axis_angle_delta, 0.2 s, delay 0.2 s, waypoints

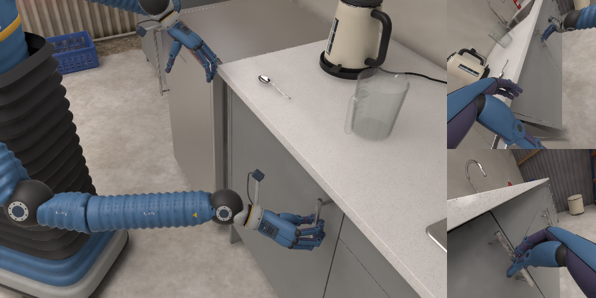R 1067 -102 758, 64 68 -36, 73 -68 0, 15, tips 15 22 144, 23 48 142, 6 55 142, -10 51 138. L 598 209 921, 0 0 -100, -100 0 0, 116, tips 15 27 139, 23 -111 142, 6 -111 142, -11 -111 137. Camera 1102 -848 1595, -27 72 -64, 94 34 -1

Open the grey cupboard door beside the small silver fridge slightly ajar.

right position: -0.4 -0.3 0.0; gripper: 0.9; thumb: 0.0 0.3 0.0; index: 0.0 -0.3 -0.1; middle: 0.0 -0.6 0.0; ring: 0.0 -0.3 0.0
left position: 0.0 0.0 0.0; rotation: 0.70 -0.71 0.03 0.1
